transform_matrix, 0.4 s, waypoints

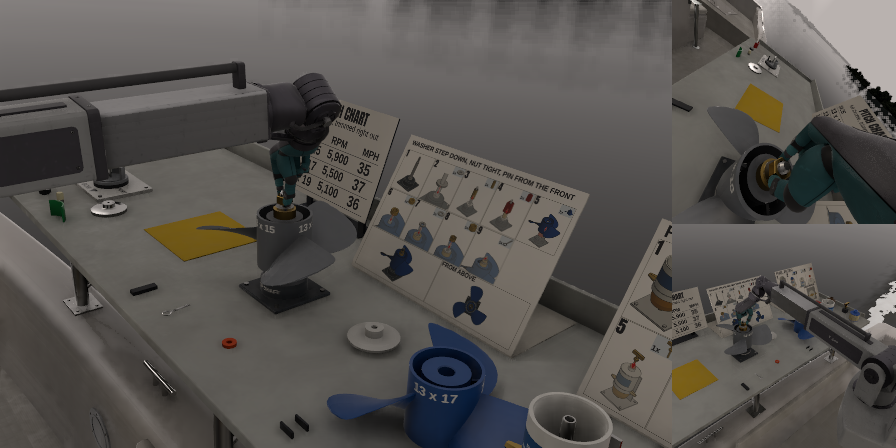R 748 -193 1020, 1 -1 -100, 59 81 0, 4, tips 16 29 121, 15 65 123, 7 32 72, -8 28 65, -17 31 57. Base. Camera -207 -883 1470, 79 48 -39, 53 -85 4
matrix: -0.808 0.590 0.006 0.748 0.590 0.808 -0.005 -0.193 -0.008 0.000 -1.000 1.020; gripper: 0.004; thumb: 0.016 0.029 0.121; index: 0.015 0.065 0.123; middle: 0.007 0.032 0.072; ring: -0.008 0.028 0.065; little: -0.017 0.031 0.057
base: 0.000 0.000 0.000

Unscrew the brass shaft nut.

matrix: -0.603 0.798 -0.002 0.749 0.798 0.603 0.007 -0.194 0.006 0.003 -1.000 1.021; gripper: 0.006; thumb: 0.016 0.028 0.121; index: 0.015 0.067 0.123; middle: 0.007 0.032 0.074; ring: -0.008 0.028 0.066
